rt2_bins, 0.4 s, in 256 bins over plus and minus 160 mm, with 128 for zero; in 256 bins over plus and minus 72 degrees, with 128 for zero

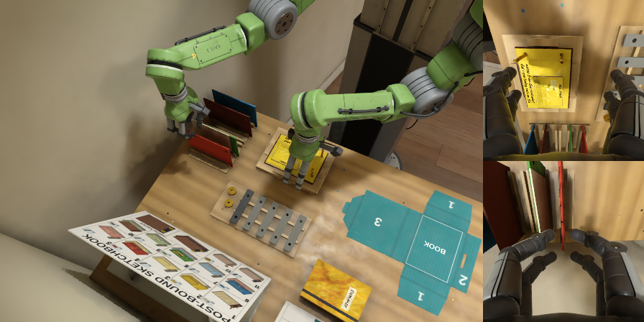R 513 -285 150, 0 0 -100, 98 21 0, 20, tips 18 -18 147, 18 17 146, -18 17 146, -18 -18 146. L 379 14 93, 0 0 -100, 98 21 0, 126, tips 19 72 147, 18 -72 146, -18 -72 146, -18 72 147. Base. Camera 779 252 1014, -28 -36 -89, -66 75 -9

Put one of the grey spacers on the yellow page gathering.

0 128 128 128 128 128 128 214 128 128 128 128 128 128 128 128 128 128 128 128 180 158 128 128 128 128 0 128 128 128 128 128 128 128 128 128 128 128 128 128 128 128
